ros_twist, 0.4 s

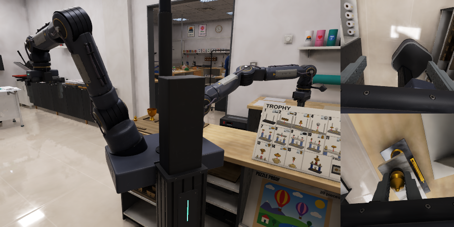R -72 -784 1060, 0 0 -100, -28 96 0, 25. L 277 440 1184, 0 0 -100, 50 -86 0, 110. Base. Camera -768 320 1361, 88 -40 -27, -42 -91 0

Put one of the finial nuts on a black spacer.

right_twist: {linear: {x: 0.000, y: 0.004, z: 0.000}, angular: {x: -0.02, y: 0.00, z: -2.21}}
right_gripper: {position: 0.000}
left_twist: {linear: {x: 0.000, y: 0.000, z: 0.000}, angular: {x: 0.00, y: 0.00, z: 0.00}}
left_gripper: {position: 0.110}
cmd_vel: {linear: {x: 0.000, y: 0.000}, angular: {z: 0.000}}
